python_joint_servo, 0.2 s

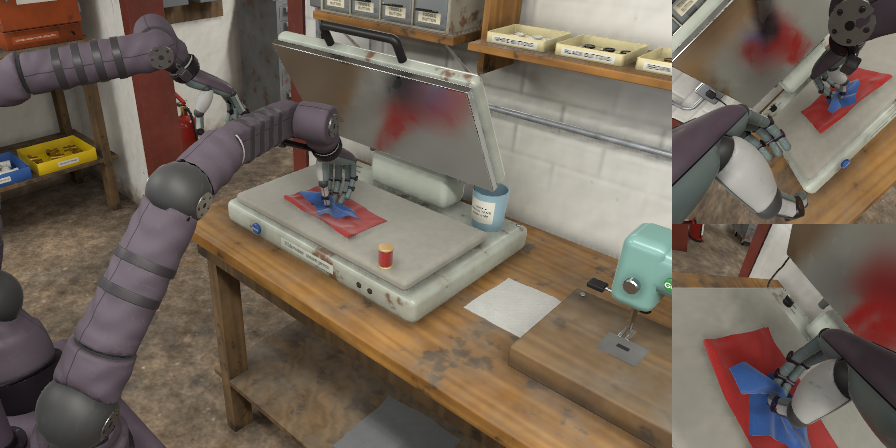R joints -28 40 -9 63 -11 48 -4, 735 -35 872, 0 0 -100, 90 44 0, 0, tips 17 33 140, 22 46 141, 7 44 142, -13 42 136, -28 45 121. L joints -35 7 -9 85 -27 60 16, 584 155 1017, 1 -1 -100, -98 20 -1, 56, tips 15 -6 139, 21 -77 140, 4 -77 140, -13 -78 136, -27 -81 121. Torso joints 244. Camera -121 -931 1498, 61 62 -49, 71 -70 0
right.servo_j([-0.497, 0.696, -0.152, 1.091, -0.190, 0.845, -0.062])
right.gripper.move(0.000)
right.move_thumb(0.017, 0.033, 0.140)
right.move_index(0.022, 0.046, 0.141)
right.move_middle(0.007, 0.044, 0.142)
right.move_ring(-0.013, 0.042, 0.136)
right.move_little(-0.028, 0.045, 0.121)
left.servo_j([-0.614, 0.129, -0.163, 1.489, -0.463, 1.041, 0.284])
left.gripper.move(0.056)
left.move_thumb(0.015, -0.006, 0.139)
left.move_index(0.021, -0.077, 0.140)
left.move_middle(0.004, -0.077, 0.140)
left.move_ring(-0.013, -0.078, 0.136)
left.move_little(-0.027, -0.081, 0.121)
torso.move(0.244)

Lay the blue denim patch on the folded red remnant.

right.servo_j([-0.474, 0.754, -0.130, 0.993, -0.193, 0.881, -0.071])
right.move_thumb(0.018, 0.067, 0.125)
right.move_index(0.018, 0.027, 0.131)
right.move_middle(0.005, 0.032, 0.135)
left.move_ring(-0.012, -0.077, 0.136)
